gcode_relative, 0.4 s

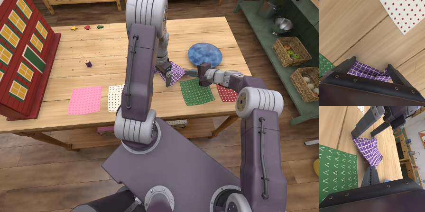R 508 265 30, 8 83 -56, 27 52 81, 2. L 389 364 13, 2 0 -100, 13 99 0, 110. Camera -10 41 698, 34 28 -90, 64 -77 0

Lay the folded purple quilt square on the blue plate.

T1 G91 G1 X0.0 Y0.0 Z0.0 A0.0 B0.0 C0.0 S0.0
T2 G91 G1 X-0.8 Y0.1 Z0.0 A-0.3 B0.3 C0.2 S109.8
